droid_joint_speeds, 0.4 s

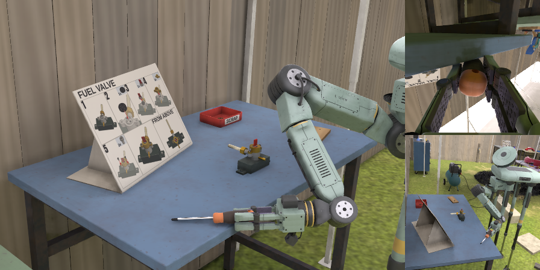R joints -46 115 -128 133 -159 109 -40, 345 517 17, 63 77 -7, -77 63 0, 32. Torso joints 585. Base. Camera -384 1311 631, 70 -63 -35, -66 -75 3

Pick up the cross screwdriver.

[0.01, 0.02, 0.02, 0.01, 0.01, -0.01, -0.01, 1.00, 0.000, 0.000, 0.000, 0.000]
